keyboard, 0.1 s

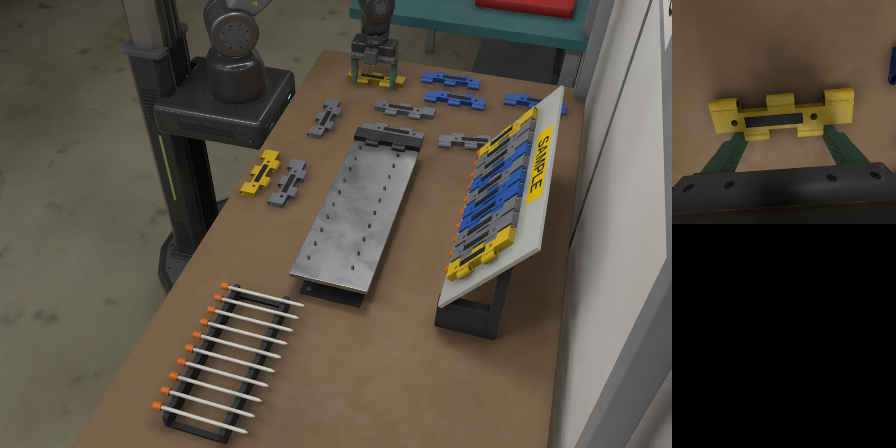R 86 995 1530, 0 100 0, 95 0 -30, 89. Base. Camera 1009, -1 70 71, 100 1 0

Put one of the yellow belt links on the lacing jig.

> r10 s10 x13
